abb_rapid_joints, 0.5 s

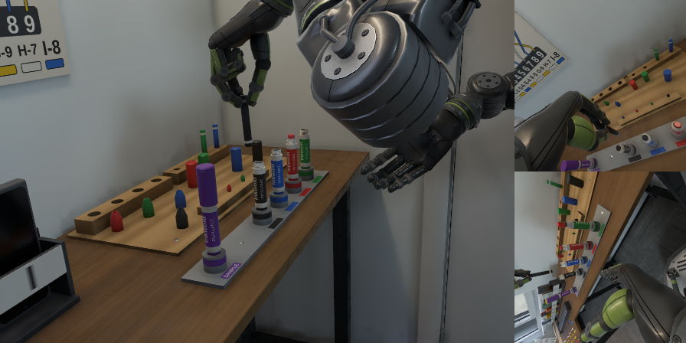R joints -22 11 -36 109 51 -36 75, 232 113 833, -6 100 8, 61 10 -79, 96, tips 15 -12 123, 21 106 124, 4 106 125, -13 107 122, -28 104 102. L joints 1 40 -9 139 12 -104 55, 365 300 935, 0 1 -100, -88 -47 -1, 2, tips 15 -36 124, 24 -54 125, 6 -53 125, -10 -43 56, -22 -41 51. Torso joints 477. Camera -161 775 1045, 70 -65 -30, -70 -71 -6
T_ROB_R: MoveAbsJ [-21.6,11.4,-36.1,108.9,50.6,-36.1,74.9], vmax, fine, tool0;
T_ROB_R: g_MoveTo 96.0;
T_ROB_R: Set_thumb [15.0,-12.0,123.1];
T_ROB_R: Set_index [21.1,105.7,124.2];
T_ROB_R: Set_middle [4.0,106.2,125.3];
T_ROB_R: Set_ring [-12.5,106.7,121.6];
T_ROB_R: Set_little [-28.1,104.4,102.2];
T_ROB_L: MoveAbsJ [0.6,39.7,-9.0,139.0,12.0,-103.5,55.0], vmax, fine, tool0;
T_ROB_L: g_MoveTo 2.4;
T_ROB_L: Set_thumb [15.1,-36.1,123.8];
T_ROB_L: Set_index [23.9,-53.6,125.5];
T_ROB_L: Set_middle [5.9,-53.4,125.0];
T_ROB_L: Set_ring [-9.9,-42.6,56.2];
T_ROB_L: Set_little [-21.6,-41.3,51.3];
Set_torso [476.8];

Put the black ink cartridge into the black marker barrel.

T_ROB_R: MoveAbsJ [-21.6,11.4,-36.0,109.1,50.5,-36.2,75.1], vmax, fine, tool0;
T_ROB_R: Set_thumb [14.9,-11.9,123.1];
T_ROB_L: MoveAbsJ [-10.4,43.1,-3.8,143.5,12.8,-98.3,56.5], vmax, fine, tool0;
T_ROB_L: g_MoveTo 0.0;
T_ROB_L: Set_thumb [16.1,-47.7,120.0];
T_ROB_L: Set_index [22.0,-45.7,122.5];
T_ROB_L: Set_middle [5.7,-49.5,123.1];
T_ROB_L: Set_ring [-10.7,-43.4,55.4];
T_ROB_L: Set_little [-20.9,-40.4,52.1];
Set_torso [475.9];
